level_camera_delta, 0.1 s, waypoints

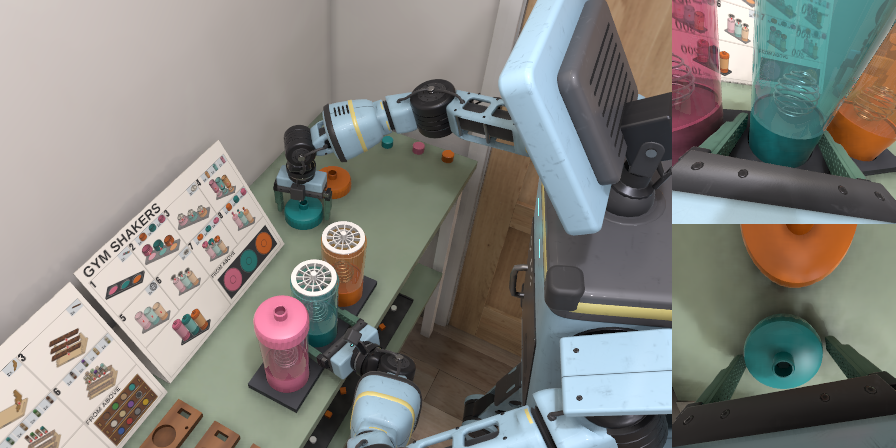R -81 1085 1041, 0 100 0, 97 0 -25, 110. L -37 1075 693, -70 22 68, 69 0 72, 96. Base. Camera 1106, 0 74 68, 100 0 0

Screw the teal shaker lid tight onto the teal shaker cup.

R500500500500500500475 L500501500500499500476 B500500500
